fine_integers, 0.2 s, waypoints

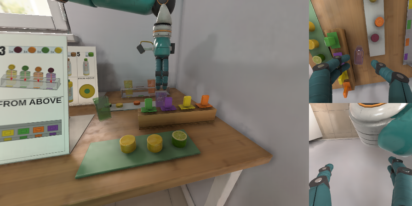R 132 -310 431, 20 -9 -97, 44 90 1, 126, tips 0 -75 146, 12 74 147, -12 74 147. L 418 361 123, 1 0 -100, 65 76 0, 49, tips 0 34 146, 12 -33 146, -12 -33 147. Base. Head 52 24. Camera 157 72 214, 57 72 -41, 78 -62 0
13180,-30978,43052,6624,28428,-646,12610,0,-7491,14557,1151,7367,14673,-1151,7367,14672,41836,36116,12348,10807,29429,23,4945,0,3378,14580,1152,-3261,14635,-1151,-3293,14674,0,0,0,9002,4184

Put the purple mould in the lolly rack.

13184,-30973,43051,6623,28426,-642,12610,0,-7487,14560,1152,7360,14675,-1151,7360,14675,41788,35893,11548,10819,29432,-52,4896,0,3376,14586,1152,-3233,14628,-1151,-3303,14667,-23,5,4,8997,4184
